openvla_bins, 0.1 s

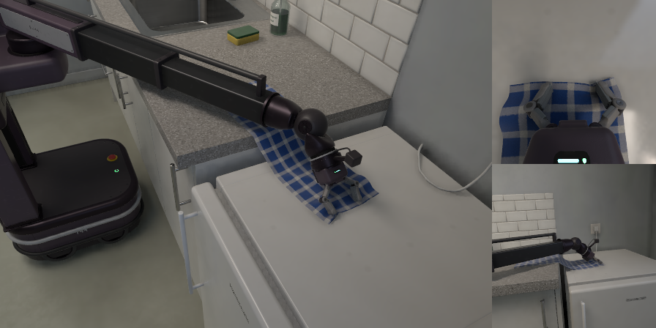R 217 96 830, 39 92 -2, -83 34 -43, 70. Camera 1473, 3 -75 -66

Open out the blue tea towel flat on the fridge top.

131 135 120 128 130 130 255
